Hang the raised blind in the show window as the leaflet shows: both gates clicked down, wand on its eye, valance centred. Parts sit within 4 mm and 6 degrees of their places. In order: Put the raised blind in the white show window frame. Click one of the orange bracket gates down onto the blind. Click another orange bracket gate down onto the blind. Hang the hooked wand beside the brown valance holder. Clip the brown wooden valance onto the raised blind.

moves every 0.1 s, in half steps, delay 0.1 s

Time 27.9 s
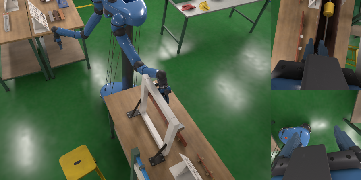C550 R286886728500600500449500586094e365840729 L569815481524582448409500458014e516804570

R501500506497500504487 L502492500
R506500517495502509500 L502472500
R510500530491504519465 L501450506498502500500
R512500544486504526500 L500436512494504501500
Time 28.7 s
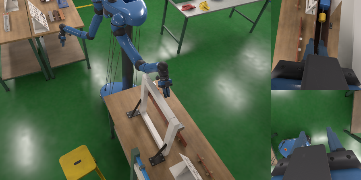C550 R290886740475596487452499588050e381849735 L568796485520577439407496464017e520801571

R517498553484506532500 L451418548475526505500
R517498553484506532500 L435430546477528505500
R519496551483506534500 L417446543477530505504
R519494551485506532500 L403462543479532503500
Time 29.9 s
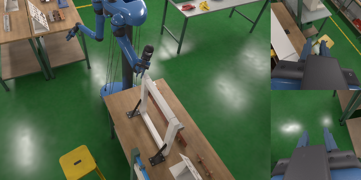C550 R297885763432567470460500592041e404854737 L511776511467547418406486530024e513822582

L392536524498528502504
L392534526498528502497
L391534528498528502500
L393534530498526500500
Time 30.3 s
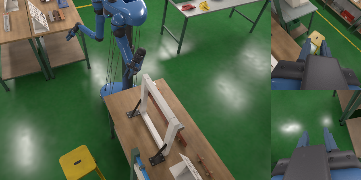C550 R297885763432567470460500592041e404854737 L487784516451545426414487549028e501831585

L393532532498526500500
L394532534500528500500
L396532536500528500500
L398532539500526498500
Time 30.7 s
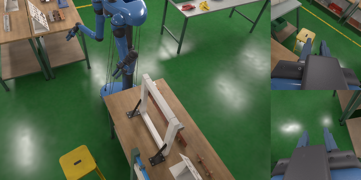C550 R297885763432567470460500592041e404854737 L463791523437544436425488565025e489839589

L400530541500526498500
L399530543502528498500
L399530545502528498500
L401530547502526498500
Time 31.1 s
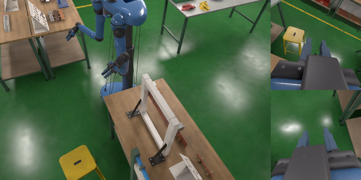C550 R297885763432567470460500592041e404854737 L441798532426546450440488579025e478844594

L401528547502526498500
L402526549502526498500
L404526551502526498500
L404526551503526496500
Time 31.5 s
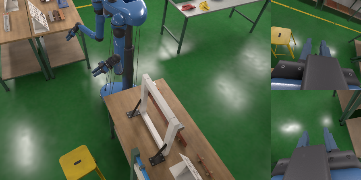C550 R297885763432567470460500592041e404854737 L418805543419548467456488589025e468847600

L406528554505528497500
L406526556505528497500
L408524556503526496500
L407524558505526497500
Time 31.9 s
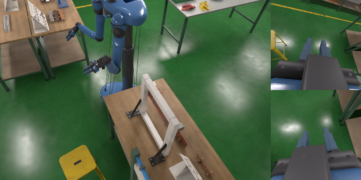C550 R297885763432567470460500592041e404854737 L397811555415551485475486596025e459848604

L411524559505526497500
L415522557505524497500
L429518549505520497500
L446514537503516496500
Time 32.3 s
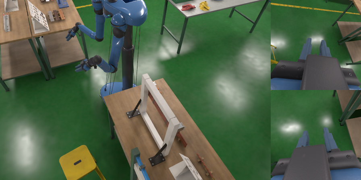C550 R297885763432567470460500592041e404854737 L377816568416553504494484599025e452848607

R502498500 L467508522500510498500
L487502508
hold
hold
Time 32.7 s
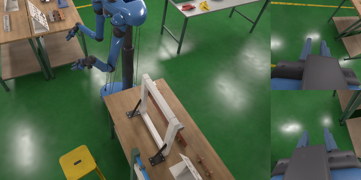C550 R297885763432567470460500592041e404854737 L368818574417555511502483599025e448848608

hold
hold
L500502498
hold
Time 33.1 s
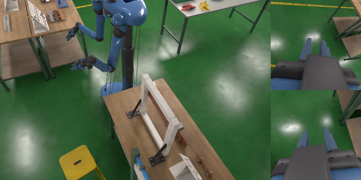C550 R297885763432567470460500592041e404854737 L369818574417555511502483599025e448848608

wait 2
B499500500
B494501500
B488502500
B481503500
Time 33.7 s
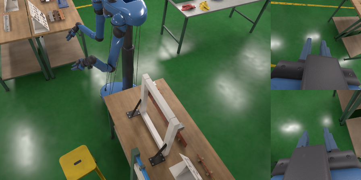C550 R298885763432567470460500592041e405854737 L369819573417555511502483599025e449848608

B475503500
B469504499
B463505499
B457506500
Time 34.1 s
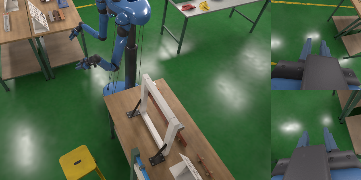C550 R308885767432567470460500592041e415854742 L379819578417555511502483599025e459848613

B453507500
B449508499
B444508499
L504498501 B440509500
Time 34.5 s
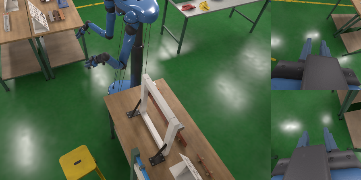C550 R327885776432567470460500592041e434854750 L398819586417555511502483599025e478848621

B437509500
B434509499
B432510499
B431510499
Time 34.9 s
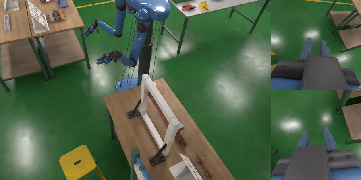C550 R354885787432567470460500592041e460854761 L424819597417555511502483599025e504848631

B430510499
B429510499
B430510499
B431510499
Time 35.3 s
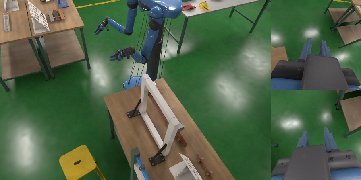C550 R383885799432567471461500592041e490854773 L453819609417555511502483599025e533848644

B432510499
B434510499
B437509500
B440509500
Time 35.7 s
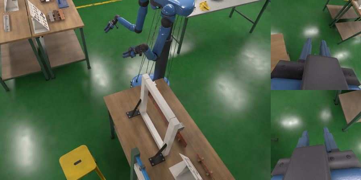C550 R412885812432567471461500592041e518854784 L482819621417555512503483599025e561848655

B443508499
B447507499
B452507500
B458507500
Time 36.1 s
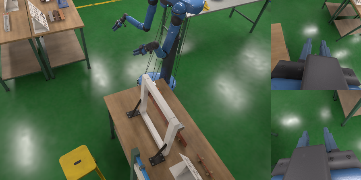C550 R436884822432567471461500592041e542854794 L506819631417555512503483599025e585848665

B463505499
B468504499
B474504500
B480503500
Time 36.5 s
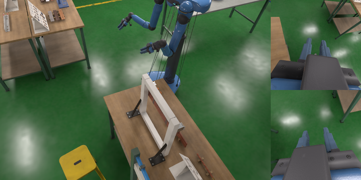C550 R453884828431567471461500592041e558854801 L521819638417555512503483599025e601848671

B486502500
B493501500
B498501500
B501503500
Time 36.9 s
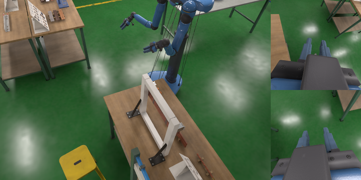C550 R459884831431567471461500592041e564854803 L528818640417555512503483599025e607848674

B501507500
B501511500
B501515500
B501518501
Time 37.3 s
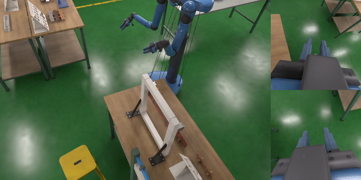C550 R459885828432567471461500592041e565854801 L527819638417555512503483599025e608848671

B501521501
B501525500
B502528500
B503531501
